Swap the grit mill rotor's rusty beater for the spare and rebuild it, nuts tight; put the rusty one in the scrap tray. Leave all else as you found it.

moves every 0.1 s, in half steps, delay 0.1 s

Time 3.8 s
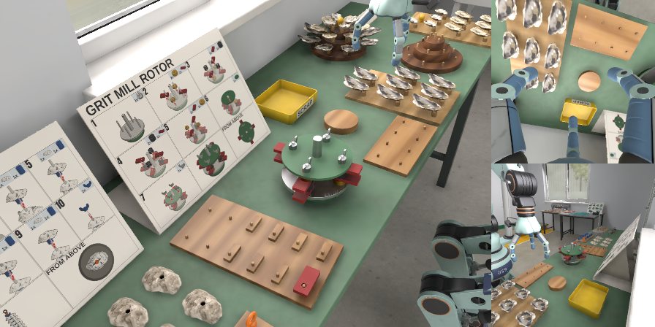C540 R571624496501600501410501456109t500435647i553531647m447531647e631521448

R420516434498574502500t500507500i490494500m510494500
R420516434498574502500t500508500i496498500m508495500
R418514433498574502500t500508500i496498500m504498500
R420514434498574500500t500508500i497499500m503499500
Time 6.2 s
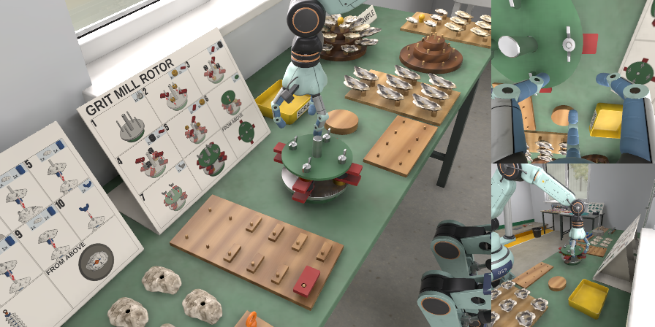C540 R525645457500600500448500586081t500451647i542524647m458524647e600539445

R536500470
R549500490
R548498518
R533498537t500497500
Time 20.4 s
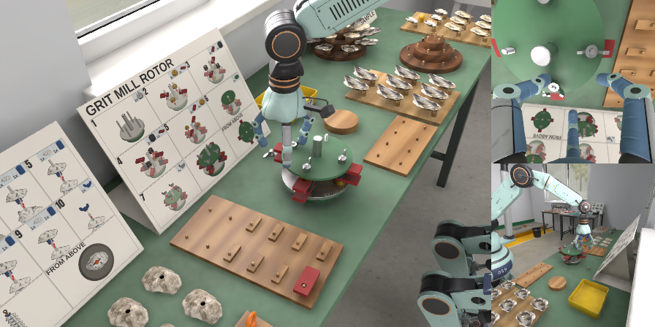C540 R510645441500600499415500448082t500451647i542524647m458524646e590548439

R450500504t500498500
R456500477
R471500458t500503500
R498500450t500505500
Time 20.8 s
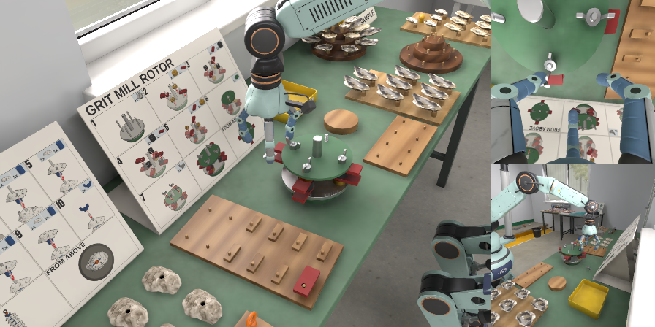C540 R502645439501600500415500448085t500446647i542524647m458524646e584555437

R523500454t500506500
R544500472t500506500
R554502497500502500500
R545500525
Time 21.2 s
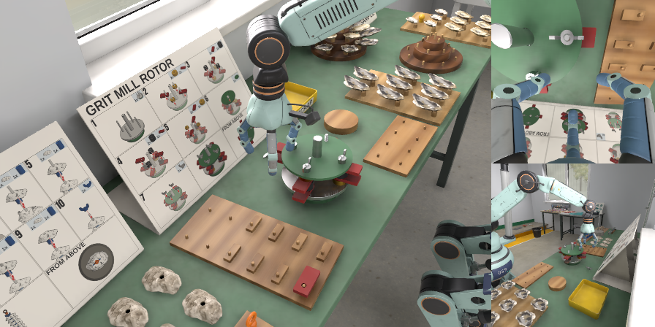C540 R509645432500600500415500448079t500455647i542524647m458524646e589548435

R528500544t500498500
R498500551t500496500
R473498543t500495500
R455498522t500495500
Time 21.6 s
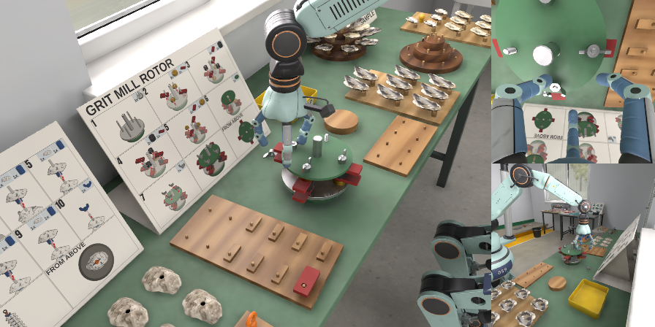C540 R510645441500600500414500449081t500452647i542524647m458524646e590548439

R449498496
R461500470
R478500453
R506500448t500504499
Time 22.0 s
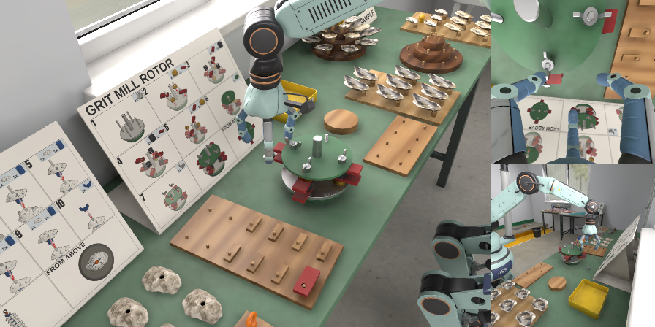C540 R502645438500600500414500448084t500447647i542524647m458524646e584555436

R529498457t500505499
R547498478t500505500
R552498506
R538500532t500499501
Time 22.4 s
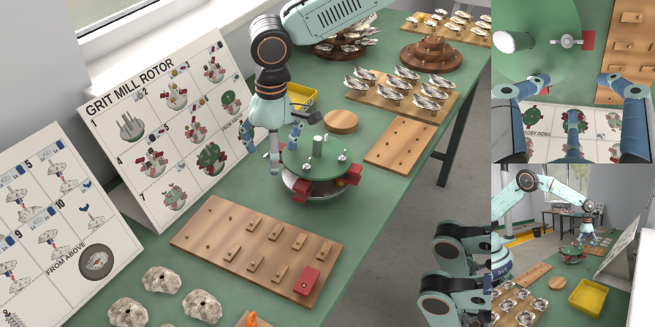C540 R508644432500600500415500448079t500454646i542524647m458524646e590548435

R518500550t500496501
R490500550
R466500540t500495500
R452500514t500496500
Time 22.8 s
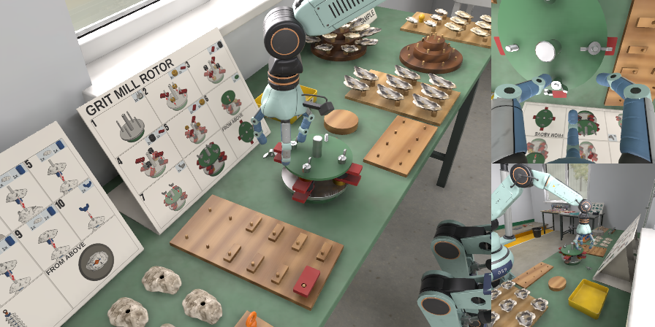C540 R509644442500600500414500449082t500451647i542524647m458524646e589549439

R449500488
R464500465
R486500452t500503500
R514500451t500505500
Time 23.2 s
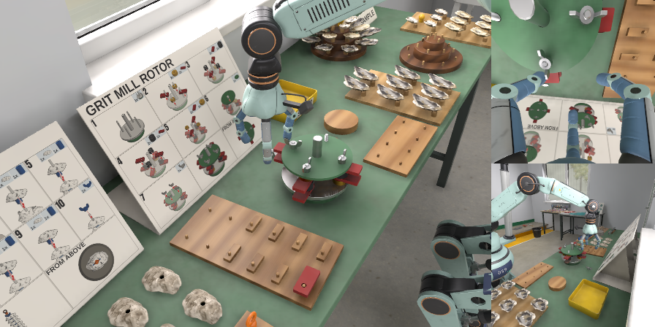C540 R502644438500600500414500448085t500446647i542524647m458524646e584555436

R538500461t500506500
R551500488t500504500
R551498514t500501500
R533500537t500499500
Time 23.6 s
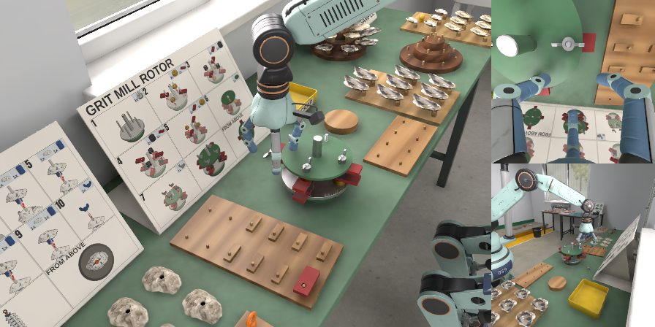C540 R510644433500600500415500448079t500455647i542524647m458524646e590547435

R510500551t500497500
R484500547t500496500
R461500535t500495500
R451500508t500496500
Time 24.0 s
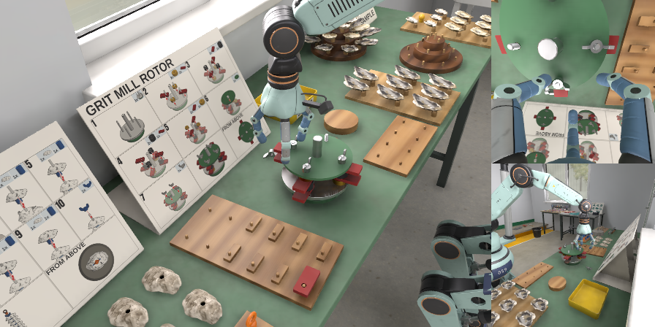C540 R508644442500600500414500449082t500451647i542524647m458524646e589549439

R450500482
R469500459t500501500
R491500449t500504500
R521500454t500505500
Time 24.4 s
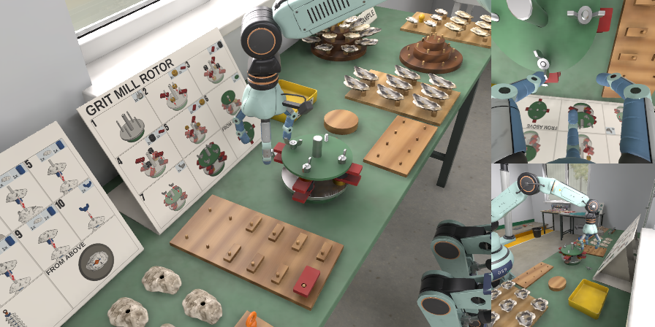C540 R502644436500600500414500448084t500447647i542524647m458524646e584555436

R541498467t500506500
R550498496
R546498521t500501500
R525500540t500499500
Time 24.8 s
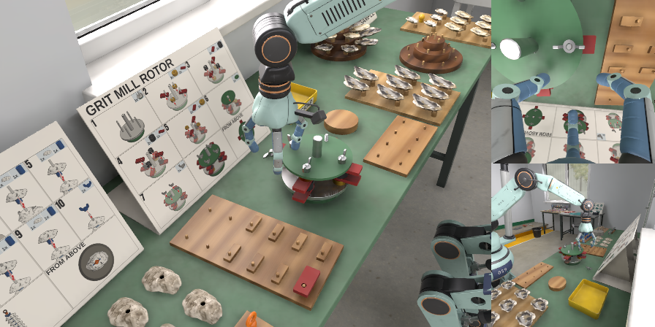C540 R510644433500600500414500448081t500452647i542524647m458524646e591547435

R504500546
R495500529
hold
hold
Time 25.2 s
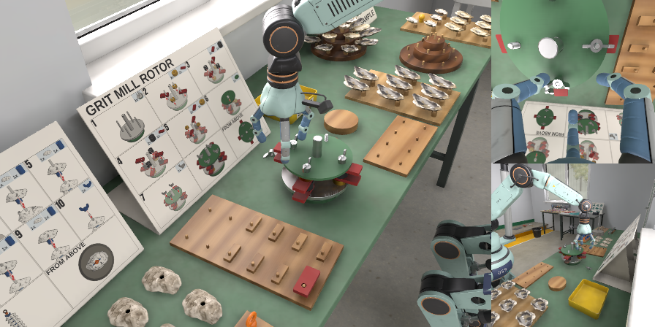C540 R511644440500600500414500448081t500451647i542524647m458524646e591547438

R500500500
hold
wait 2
R513506508t500512500i490494500m510494500
R527512516
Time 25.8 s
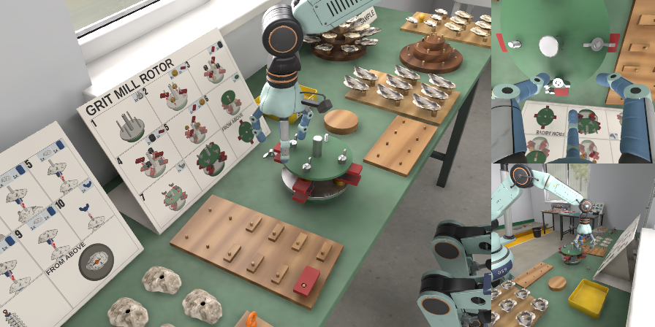C540 R511644440500600500414500448081t500451647i542524647m458524646e591546438

R529510517t500512500i490494500m510494500
R523508514t500512500i489494500m510494500
R513506508t500512500i489494500m510494500
Rt500512500i489494500m510494500
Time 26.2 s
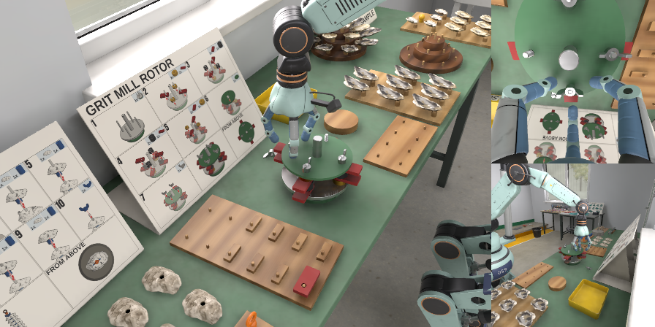C540 R517646444500600500414500448051t500467647i529517647m470517647e594544440

Rt500512500i489494500m511494500
R500500500t500512500i489494500m511494500
Rt500512500i489493500m511494500
Rt500505500i495497500m507496500
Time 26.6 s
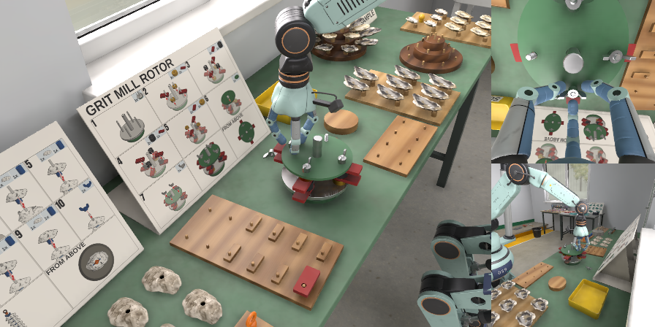C540 R517646444500600500414500448020t500483647i516509647m484509647e594543440

Rt500499499i494497499m505497499
Rt500503499i496498498
Rt500507497i492496496m506497497
R500500500500496500500i493497497
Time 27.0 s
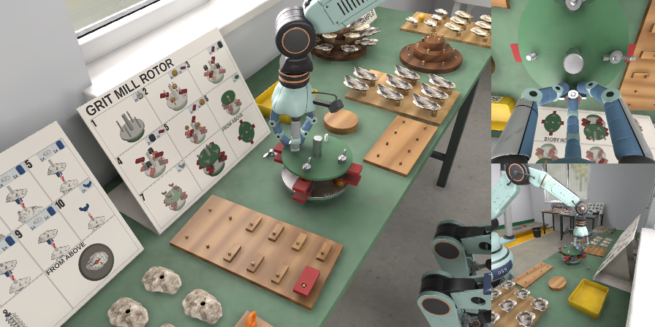C540 R517646444500600500414500448014t500485647i514507647m486507647e594543440

R500498500500472500500m506497497
R498492500500452500500i494498497
R498482500500460500500i493498497
R498472500500482500500t500506498i492497496m507496496
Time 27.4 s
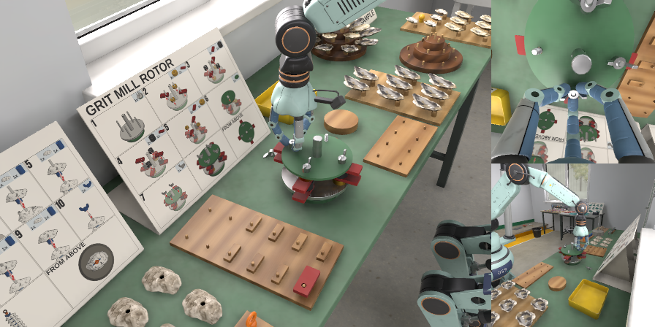C540 R517645444500600500430500429013t500486646i513506647m487507647e595543440

R494456499500504500500i491497496m508495496
R486444500500524500500i492497496m507495496
R476460500500548500500t500504498i494498497m506496497
R466484502500568500500
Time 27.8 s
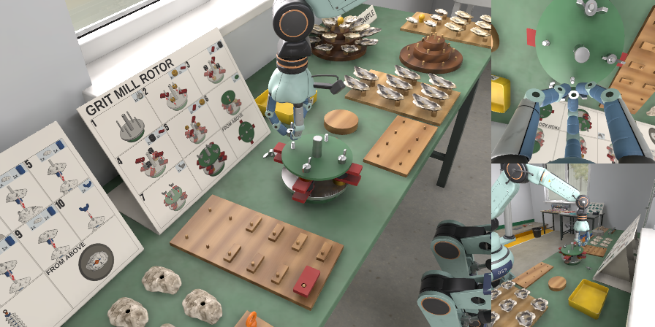C540 R514635444500600500419500441012t500487647i513507647m487507647e596542439

R460498501500578500500t500505498i493497497m507496496
R460502501500578500500m508496496
R462502500500578500500t500506497i491496496m509495495
R460500501500580500500
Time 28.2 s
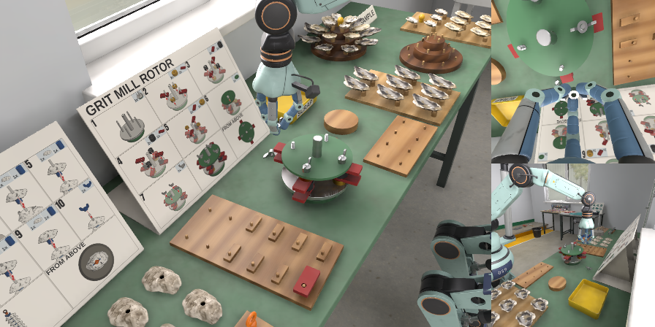C540 R506635444500600500400500496012t500487647i513507647m487507646e589549439

R460500501500578500500
R460500501500578500500
R460500501500578502500
R462504500500578502500
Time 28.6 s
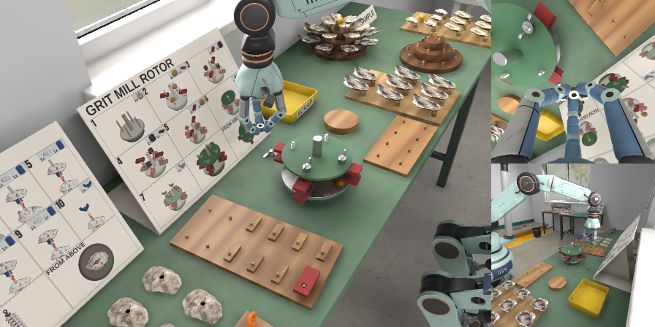C540 R498635444501600500411501546012t500488646i513507647m487507646e582558439

R465520500500570500500
R472538501500554500500
R484552501500530502500
R494558501500510502500
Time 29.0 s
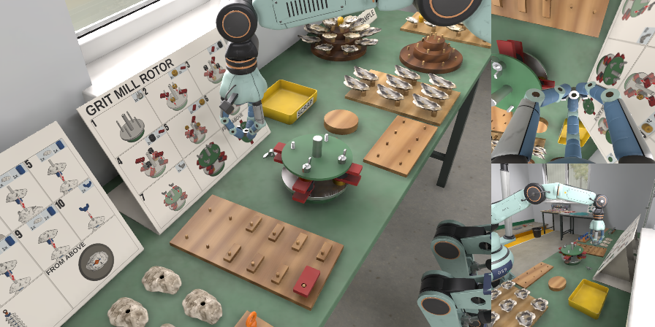C540 R491640444500600500441501581012t500488646i513507647m487507646e577568438

R500560500
R502562500500500500500t500504498i492498496m507496496
R502562500t500503499i493499497m506497497
R500560500
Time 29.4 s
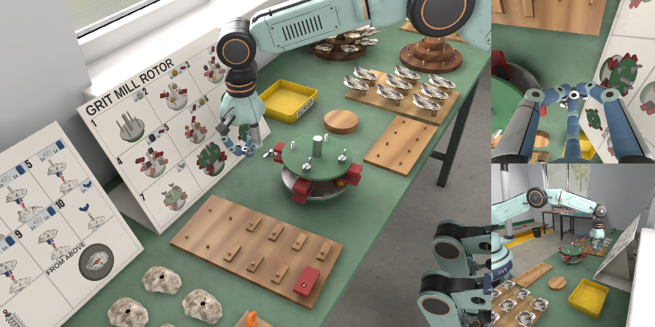C540 R491655444500600500443500582012t500487646i513507646m486507646e575572439

R500560500m507497497
R500558500
R500550500
R500536500
